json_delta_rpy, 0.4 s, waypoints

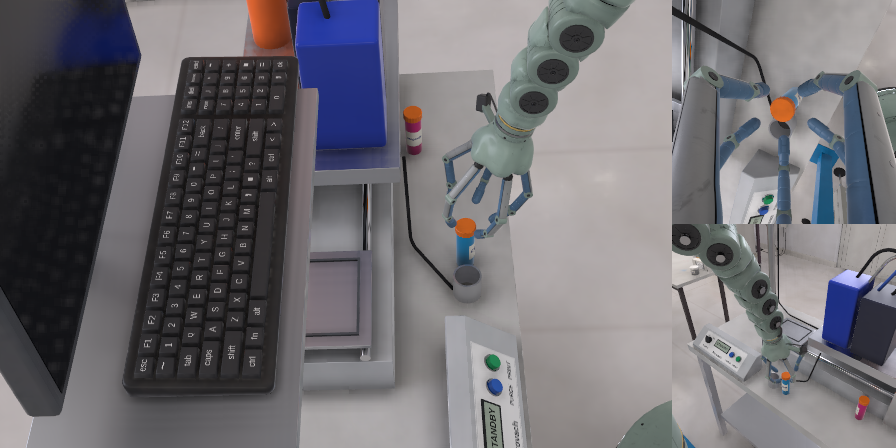R 229 -465 120, 20 -21 -96, -12 96 -23, 61, tips 0 -37 191, 34 -11 192, 21 29 191, -21 29 192, -35 -11 192. Camera 1037 238 1381, -39 -51 -76, -72 68 -9

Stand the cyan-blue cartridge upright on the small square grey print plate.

{"arm": {"position": {"x": 10.1, "y": -4.2, "z": -27.0}, "rotation": {"roll": -0.1, "pitch": 0.0, "yaw": 0.0}, "thumb": {"thumb_x": 0.0, "thumb_y": -0.1, "thumb_z": 0.2}, "index": {"index_x": 0.3, "index_y": -0.4, "index_z": 0.1}, "middle": {"middle_x": 0.5, "middle_y": 0.6, "middle_z": -0.5}, "ring": {"ring_x": -0.7, "ring_y": 0.0, "ring_z": 0.1}, "little": {"little_x": -0.3, "little_y": -0.4, "little_z": 0.1}}}
